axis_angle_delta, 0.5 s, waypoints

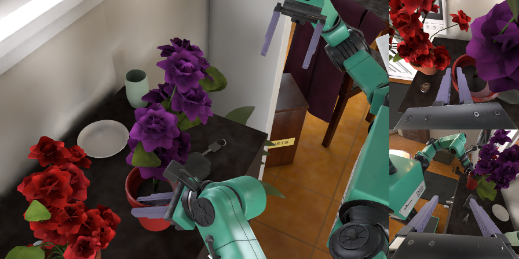R 339 -99 292, -6 84 -53, 98 15 11, 80. L 462 295 153, 81 7 -58, 17 -98 12, 13. Camera 163 629 819, 33 -61 -72, -88 -48 0

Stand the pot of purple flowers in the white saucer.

right position: 0.1 -0.1 0.0; rotation: 0.63 0.27 0.73 0.1
left position: 17.8 -9.2 0.3; rotation: -0.43 0.09 -0.90 3.2; gripper: 0.0
